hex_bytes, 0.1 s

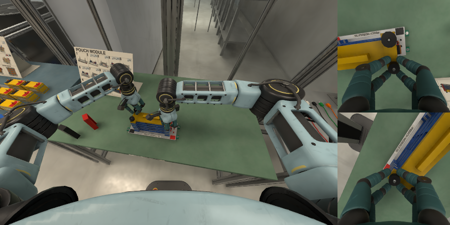R -5 484 274, 0 100 1, -43 -1 90, 10, tips 19 -13 131, 19 13 131, -19 13 131, -19 -13 131. L -177 486 364, 0 100 0, -95 0 30, 10, tips 19 13 131, 19 -13 131, -19 -13 131, -19 13 131. Base. Head 0 54. Camera 623, 0 82 58, 100 0 0

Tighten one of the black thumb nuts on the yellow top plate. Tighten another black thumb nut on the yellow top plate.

8008008007FD8055BBFC28008008008008008008008008008008008008058028087FE7FA5A2FC48007F4801800800800800800800800800800800800800800800
